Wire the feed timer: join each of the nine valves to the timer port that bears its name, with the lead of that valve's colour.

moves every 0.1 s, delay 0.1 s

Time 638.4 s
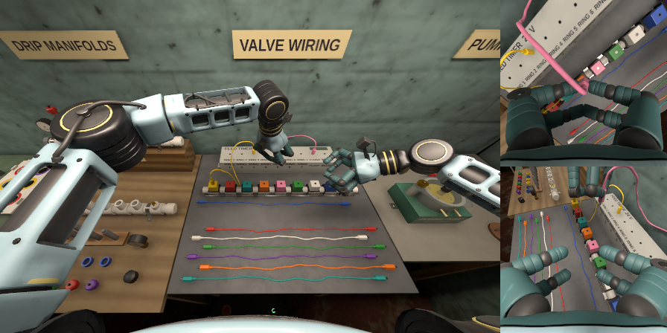C549 R556596323424560522529501596036t519474610i519526610m481525610r481474610e625558239 L519601339514597520579501438005t519511607i519489608m481496606r481505606e442543298 E500549

R534508498494497478500 L516550474501482498500
R527506498495498481500 L512545483501488498500
R520504499496499486500 L508539491500492499500
R511502498498499491500 L504530497
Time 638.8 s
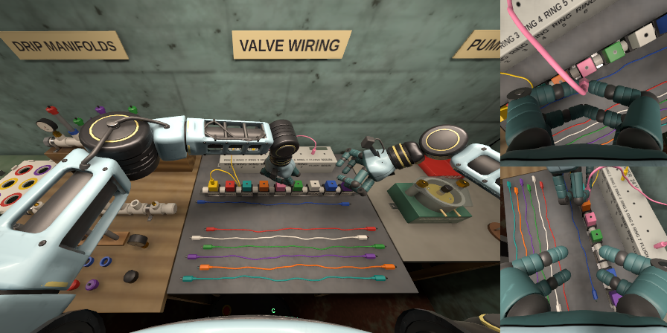C549 R567599322439577516526500597036t519474610i519526610m481525610r481474610e625560241 L524617332512596524589500454005t519511607i519489608m481496606r481505606e446550298 E500549

L502522500e509509499
Le505503499
hold
L500501499
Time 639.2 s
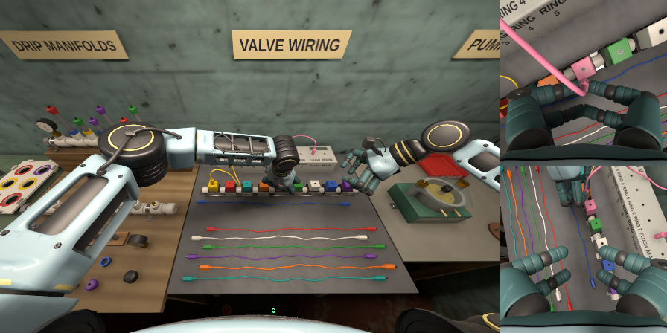C549 R569599322443581515525500597036t519474610i519526610m481525610r481474610e625560241 L525624332511597524590500456005t519511607i519489608m481496606r481505606e448552297 E500549

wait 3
R499499499
hold
L499500501
L500502504
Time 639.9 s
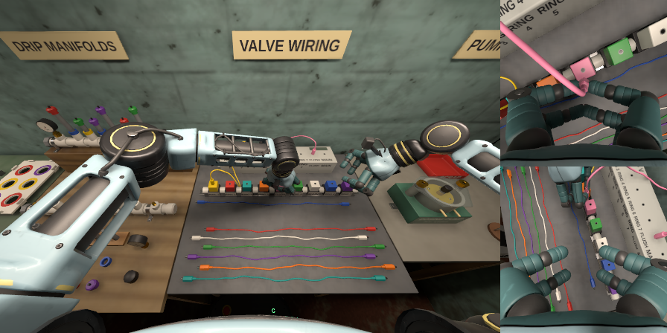C549 R569599322443581515525500597036t519474610i519526610m481525610r481474610e625560241 L526625332511596524590500456005t519511607i519489608m481496606r481505606e448552297 E500549

L502504507500499499500
L503506509500498499500
L503508507
L502509505
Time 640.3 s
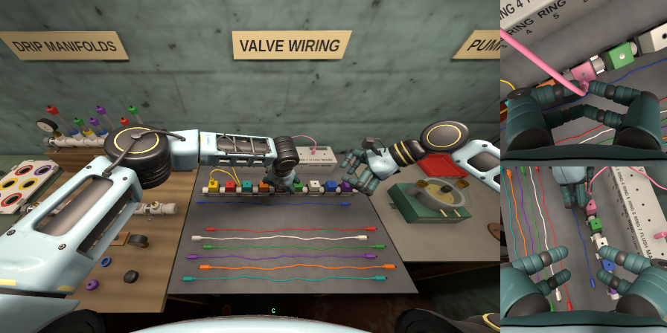C549 R569599322443581515525500597036t519474610i519526610m481525610r481474610e625560241 L527627335512597524590500457005t519511607i519489608m481496606r481505606e450554297 E500549

L500510502
L499510500
L499509499
L499508499
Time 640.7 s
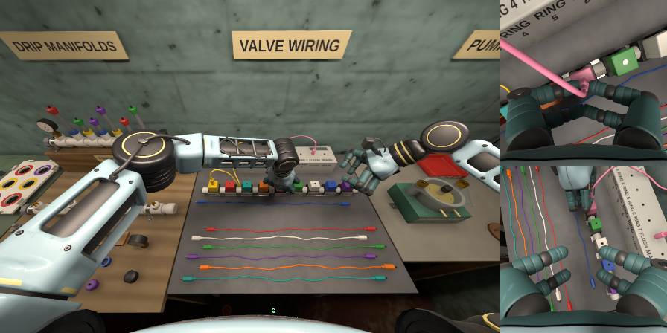C549 R569599322443581515525500597036t519474610i519526610m481525610r481474610e625560241 L527629336512596524591499458005t519511607i519489607m481496606r481505606e451556297 E500549

L499507499
hold
hold
hold
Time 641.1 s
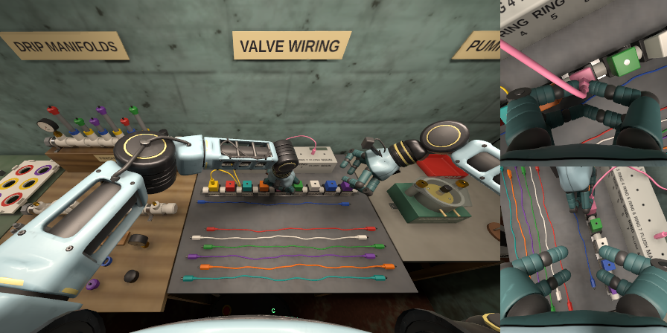C549 R569599322443581515525500597036t519474610i519526610m481525610r481474610e625561242 L527630336512596525591499458005t519511607i519489607m481496606r481505606e452556297 E500549

L499508499
L499511499
L499514499
L499515499
L499514499
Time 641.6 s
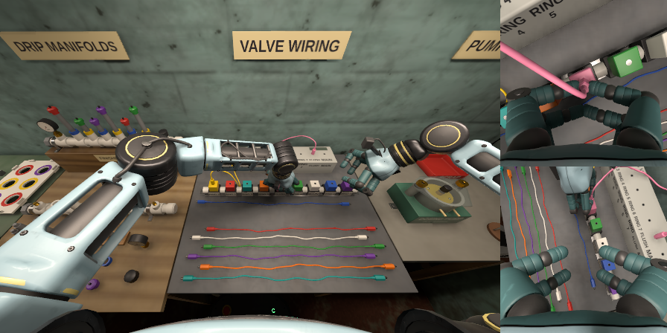C549 R569599323443581515525500597036t519474610i519526610m481525610r481474610e625561242 L527632337512596525591499458005t519511606i519489606m481496606r481505606e452557297 E500549

L499514499
hold
L498512499499500501500i500523479
L498508499
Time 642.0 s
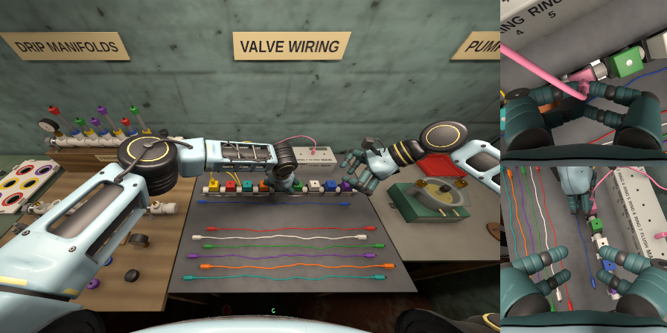C549 R569599323443581515525500597036t519474610i519526610m481525610r481474610e625561243 L528632337513596525591499458005t519511605i519489604m481496606r481505606e452558298 E500549

L498504499
L498500499
L498497499
hold
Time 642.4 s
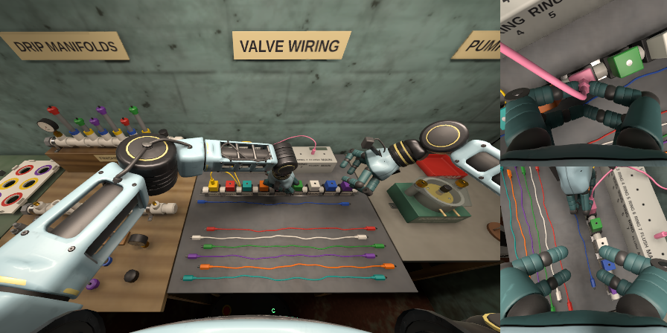C549 R569599323443581515525500597036t519474610i519526610m481525610r481474610e625561242 L527632336512596525591500458005t519511606i519489605m481496606r481505606e451557297 E500549

L499498499
hold
L499499499
hold
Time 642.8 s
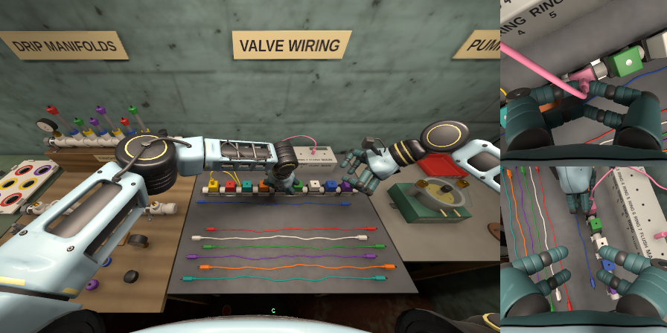C549 R569599322443581515525500597036t519474610i519526610m481525610r481474610e625560241 L527631336512596524591500458005t519511607i519490606m481496606r481505606e451557297 E500549

Lt500484485i500523476
Lt500491493i500514489m500512490r500488490
Lt500499500i500499500m500499500r500499500
Lt500502500i500498500m500498500r500502500
Lt500504500i500496500m500496499r500504499
Lt500507500i500493500m500490500r500511500
Lt500508501i500492501m500490501r500511501
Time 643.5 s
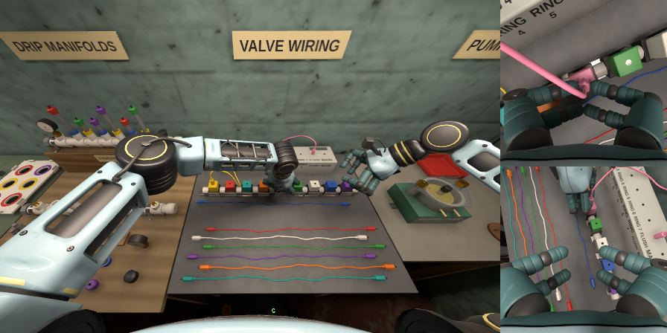C549 R569599322443581515525500597036t519474610i519526610m481525610r481474610e625560241 L527631336512596524591500458014t519516607i519485607m481491606r481509607e451557297 E500549

Lt500504501i500495502m500491502r500509502
Lt500500501i500499502
Lm500497501r500503501
Lm500498501
hold
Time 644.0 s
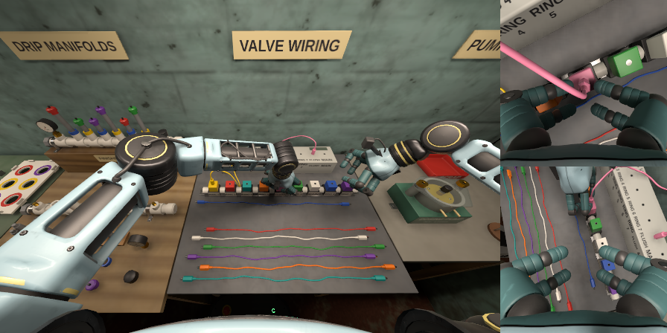C549 R569599322443581515525500597036t519474610i519526610m481525610r481474610e625560241 L527631336512596524591500458021t519519609i519481609m481481609r481519609e451557297 E500549

hold
L499498499
L499496499
L498492497
L496486494
L494477489e492484503
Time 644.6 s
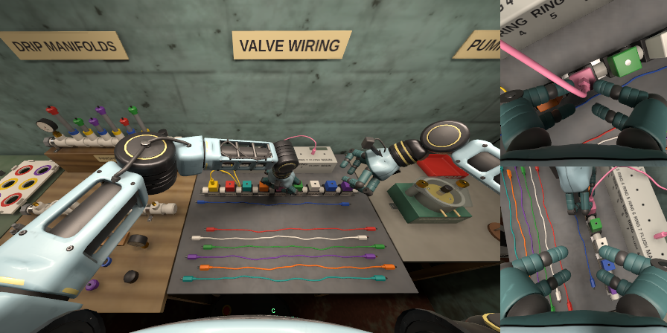C549 R569599322443581515525500597036t519474610i519526610m481525610r481474610e625560241 L527630336511596524591500458021t519519609i519481609m481481609r481519609e450556297 E500549

Re500502500 L492469484
L490460480
L489452478
L489445478
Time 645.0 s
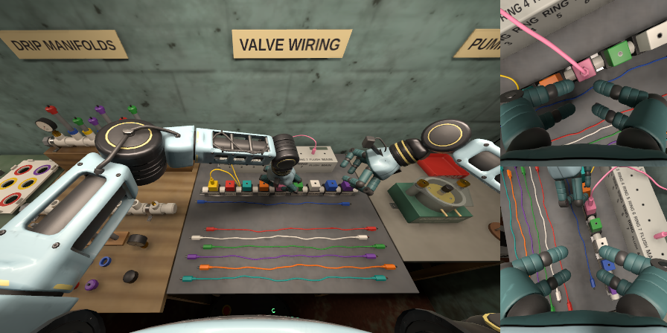C549 R569599322443581515525500597036t519474610i519526610m481525610r481474610e625560241 L525619331512596525591500458021t519519609i519481609m481481609r481519609e445547298 E500549

L489441479
L485443481500502500500
L478450484501505499500
L466464489502509498500e457483494
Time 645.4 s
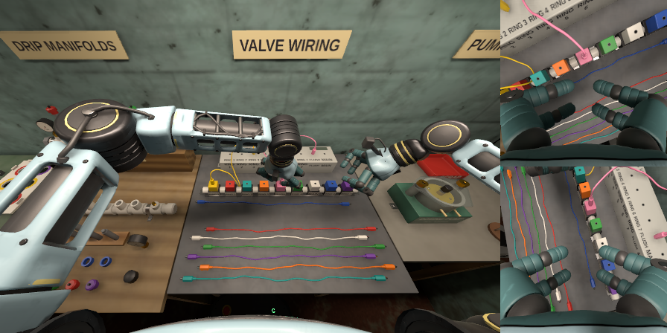C549 R569599322443581515525500597036t519474610i519526610m481525610r481474610e625560241 L521602325512596525590499457021t519519609i519481609m481481609r481519609e438539297 E500549

L453479495504514496500e442493491
L442492499505518495500e429501485
L435501502506522494500e423510478
L431506503507523494500e420515469
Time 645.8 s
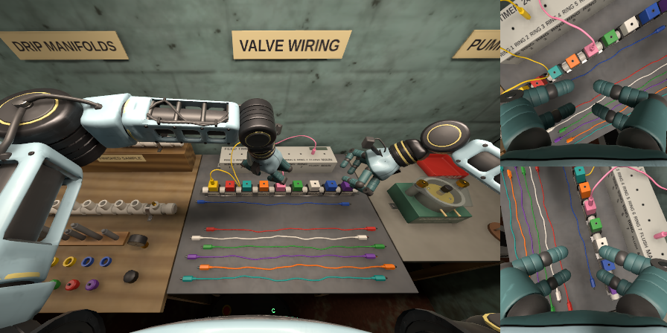C549 R569599322443581515525500597036t519474610i519526610m481525610r481474610e625560241 L507595324521594527583498444021t519519609i519481609m481481609r481519609e417538293 E500549

L430508503507524494500e423519461
L431509504508523494500e428521454
L433509504507522495500e438519451
L442508503507519495500
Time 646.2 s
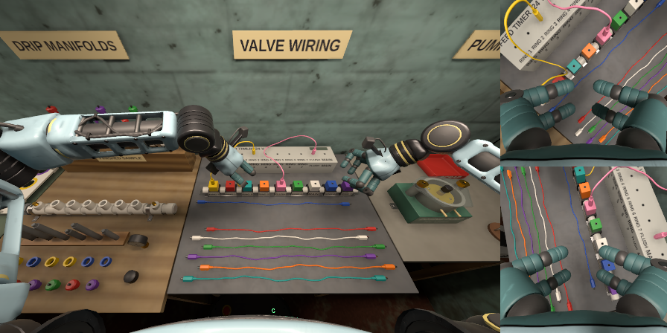C549 R569599322443581515525500597036t519474610i519526610m481525610r481474610e625560241 L486597325535590527565498424021t519519609i519481609m481481609r481519609e393544279 E500549

L454506502505516496500
L469504501504511497500
L483502500502506499500
L493501500
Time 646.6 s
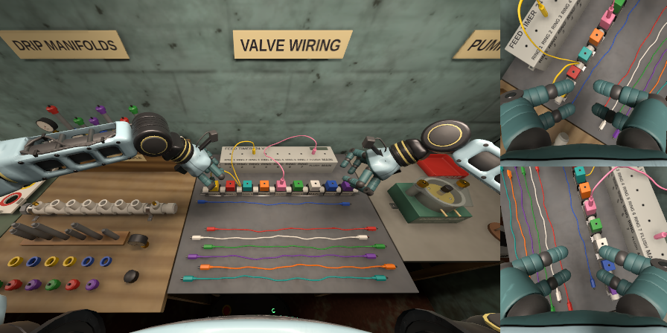C549 R570599322443581515525500597036t519474610i519526610m481525610r481474610e625560242 L472599326543586526551500414021t519519609i519481609m481481609r481519609e384547269 E500549

hold
hold
hold
hold
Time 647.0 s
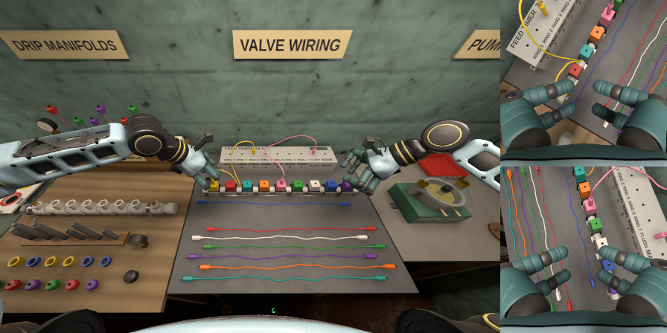C549 R569599322443581515525500597036t519474610i519526610m481525610r481474610e625560241 L471599326543586526550501413021t519519609i519481609m481481609r481519609e384547269 E500549

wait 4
B500497500
B500488500
B500475500
B500462500
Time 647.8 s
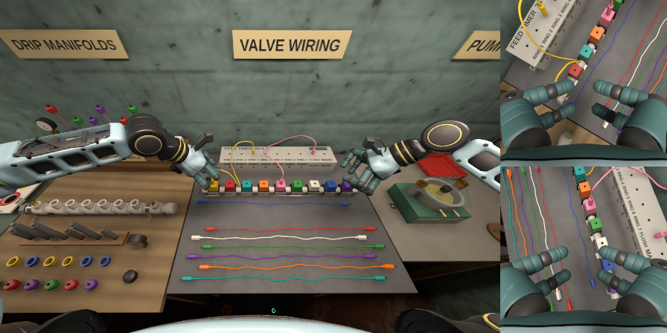C549 R570599322444581515525500597036t519474610i519526610m481525610r481474610e629560241 L471599326544586526550500413021t519519609i519481609m481481609r481519609e387547269 E500549

B500452500
B500446500
L501500499 B500444500
B500445500
